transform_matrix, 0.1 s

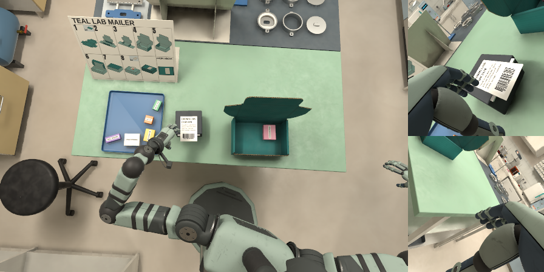R 514 -503 994, 10 14 -98, 57 80 17, 81, tips 12 -10 103, 18 88 105, 3 90 106, -11 90 102. L 337 403 985, 7 -15 -99, -99 8 -8, 69, tips 12 2 105, 18 -80 105, 3 -80 105, -11 -80 102. Base. Camera 224 238 1964, 17 5 -98, 35 -94 1
right matrix: -0.814 0.573 0.099 0.514 0.581 0.801 0.143 -0.503 0.002 0.174 -0.985 0.994; gripper: 0.081; thumb: 0.012 -0.010 0.103; index: 0.018 0.088 0.105; middle: 0.003 0.090 0.106; ring: -0.011 0.090 0.102
left matrix: -0.095 -0.993 0.070 0.337 -0.985 0.084 -0.151 0.403 0.144 -0.083 -0.986 0.985; gripper: 0.069; thumb: 0.012 0.002 0.105; index: 0.018 -0.080 0.105; middle: 0.003 -0.080 0.105; ring: -0.011 -0.080 0.102
base: 0.000 0.000 0.000

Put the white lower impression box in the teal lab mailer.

right matrix: -0.814 0.573 0.099 0.514 0.582 0.801 0.142 -0.503 0.002 0.174 -0.985 0.994; index: 0.018 0.089 0.104; middle: 0.003 0.090 0.105
left matrix: 0.148 -0.988 0.044 0.314 -0.985 -0.151 -0.082 0.463 0.087 -0.031 -0.996 0.976
